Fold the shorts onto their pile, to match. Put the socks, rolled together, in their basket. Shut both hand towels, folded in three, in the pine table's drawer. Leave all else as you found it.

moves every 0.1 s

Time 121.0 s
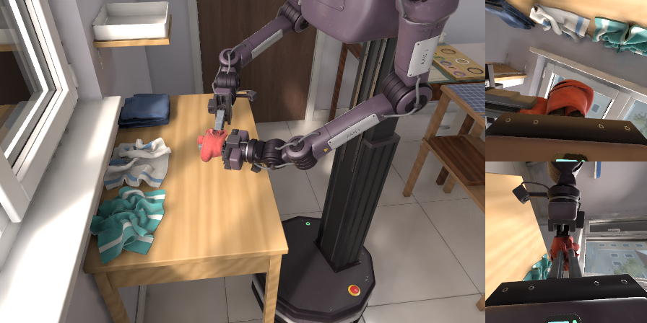C540 R485651464490523403498403477008e549598566 L473655456404508526476525406005e600604442

R501508501496498500500
hold
hold
hold
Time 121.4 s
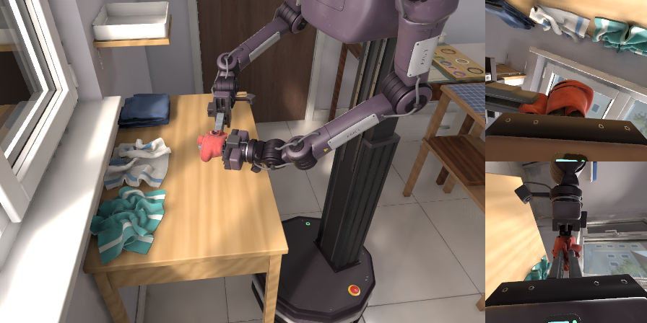C540 R485652464492520402498402480008e546599565 L473655456404507526476524406005e600604442

hold
hold
hold
hold
hold
R502500500
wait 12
L501499499498500501500
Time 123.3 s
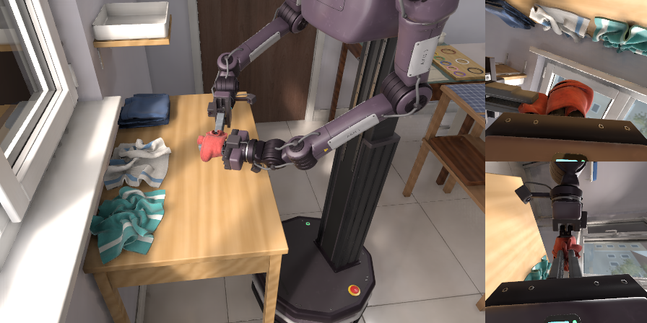C540 R485652464491521403498402480008e546599565 L473655456404507526476524406005e600604442

R501500499 L501499499495500502500
R500499499 L501499499493501502500
R500498498 L501499499491501502503
R500498498e501502497 L501499499490501502500
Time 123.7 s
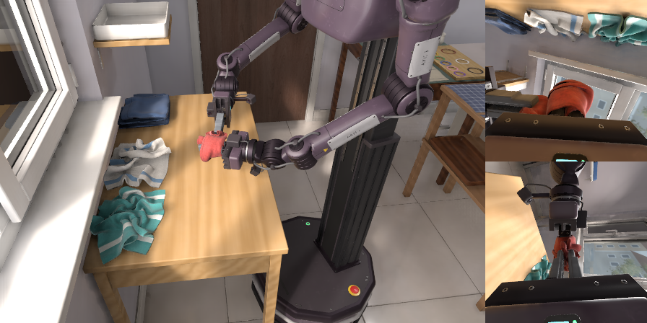C540 R485652463492521403498402479008e546599565 L472655456404508526475511404005e601604441

R501498498e502502496 L502499500491501503504
R501498499 L502499500491501503500
R501498498 L502499500491501502500
L502499500493500502500
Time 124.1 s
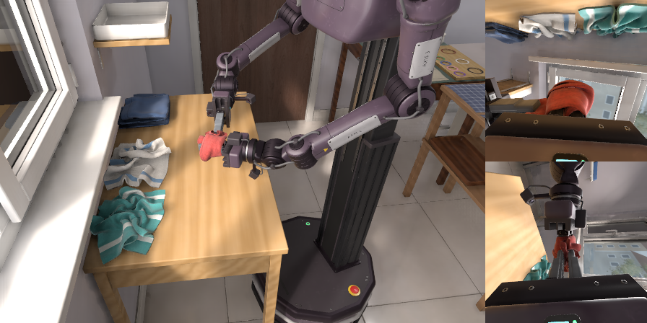C540 R484651463492521403498402479008e547599564 L473655456404508526474497404008e601605440

L503500499495500502500
L506500499
L508499498
L510499497
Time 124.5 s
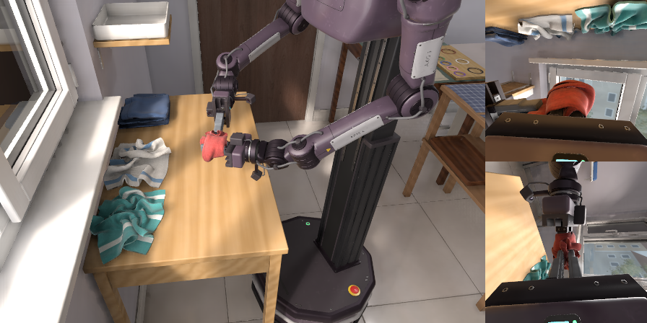C540 R484651463492521403498402479008e547599564 L475655455404507526474493404008e603604439

L511499497
R501500500 L510498497
L507498497500500500500
hold
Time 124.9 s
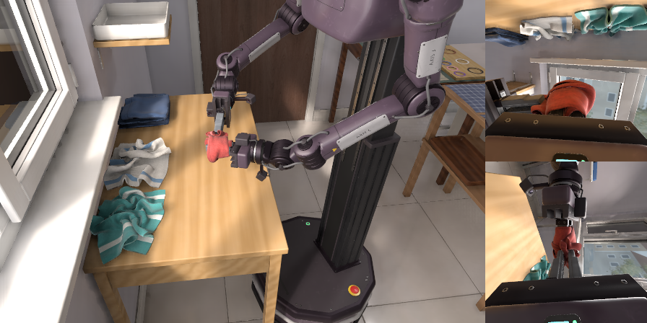C540 R485651463492521403498402479008e547599564 L478655454404508526474493404008e606604439

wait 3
L502499499
hold
hold
R503498499 L501499499498500501500
R504496498501500501500 L501500500495501501500
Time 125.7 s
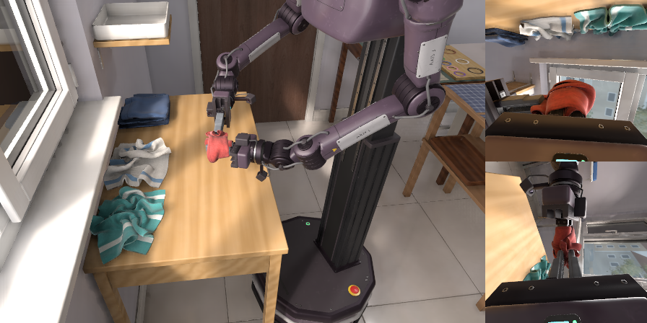C540 R485651463492521403498402479008e547599564 L478655454404508526474492404008e606604439

R505494498 L501500500494501502500
R506493498502500500500 L502499500493501503500
R506494497 L502499500492501502500
R504496497501500500500 L502499500491500502503
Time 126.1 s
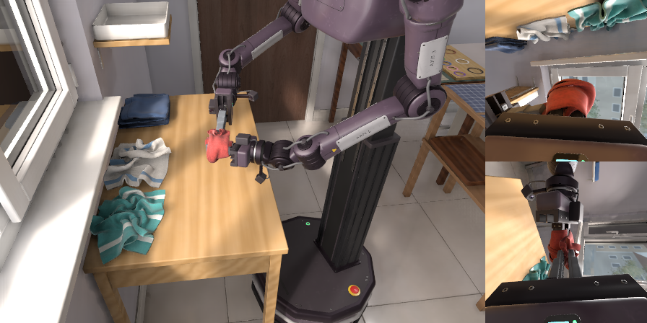C540 R486649462492523403498403477008e549598565 L478655454404508526473480406008e606604437

R503498498501500500500 L501500499493500502500
L501500499496501501507
hold
R501499500 L501499500
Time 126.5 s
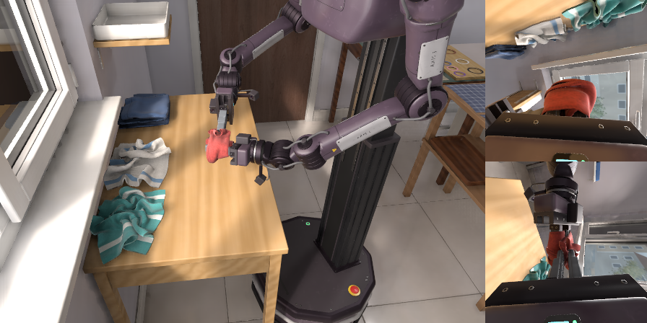C540 R487648461492524403498403476008e550598565 L478655454404508526473473408015e607604436

hold
L501499500500500501504
hold
hold
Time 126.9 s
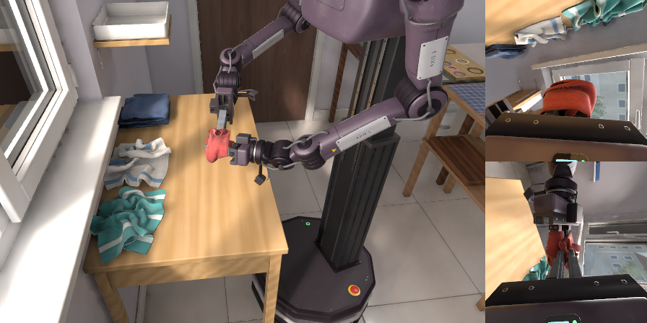C540 R487648462492524403498403476008e550598565 L478655454404507526473473408018e606604436

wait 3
L502499499500500500505
hold
hold
L501500500
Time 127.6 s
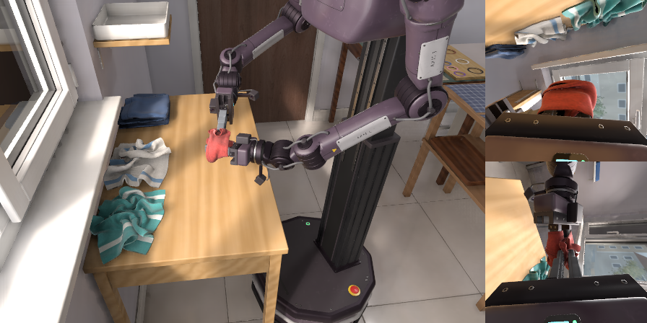C540 R487648462492524403498403476008e550598565 L478655454404508526473473408022e607604436

L501500500500500500497
hold
hold
hold
hold
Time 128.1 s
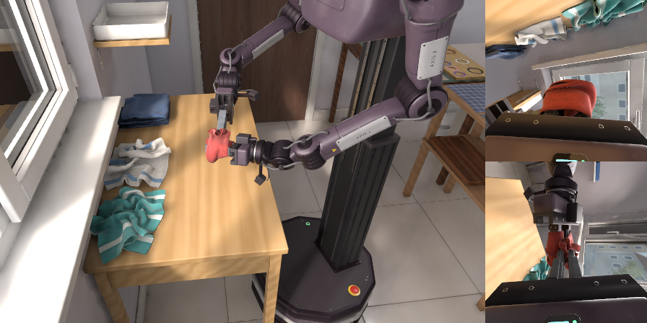C540 R487648462492524403498403476008e550598565 L478655454404508526473473408019e607604436

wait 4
L502499499
hold
hold
hold
L501499499500500500497
R502500499 L501499499500500500494
R502501499
